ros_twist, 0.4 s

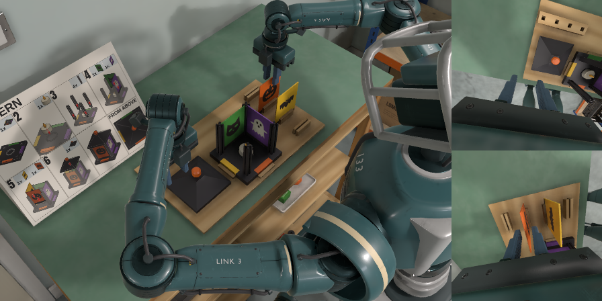R 535 -193 131, 0 0 -100, -100 0 0, 22. L 450 244 191, 0 0 -100, -1 -100 0, 40. Base. Camera -59 594 1050, 43 -44 -79, -72 -70 -1

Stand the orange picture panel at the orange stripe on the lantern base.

right_twist: {linear: {x: 0.001, y: 0.002, z: -0.051}, angular: {x: 0.00, y: -0.02, z: 0.00}}
right_gripper: {position: 0.000}
left_twist: {linear: {x: 0.000, y: 0.000, z: 0.000}, angular: {x: 0.00, y: 0.00, z: 0.00}}
left_gripper: {position: 0.040}
cmd_vel: {linear: {x: 0.000, y: 0.000}, angular: {z: 0.000}}
